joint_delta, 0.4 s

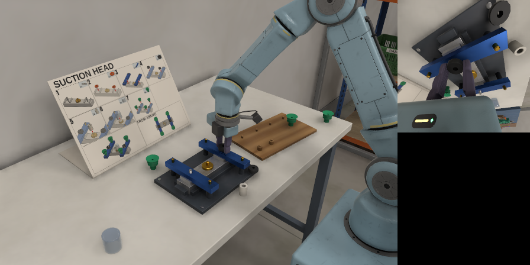R joints 7 29 20 117 -27 42 -60, 493 71 937, 0 0 -100, -96 28 0, 29. Torso joints 518. Base. Camera -38 772 1535, 57 -63 -53, -74 -67 0

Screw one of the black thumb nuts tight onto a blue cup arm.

R377498354479614501948492 B500500500
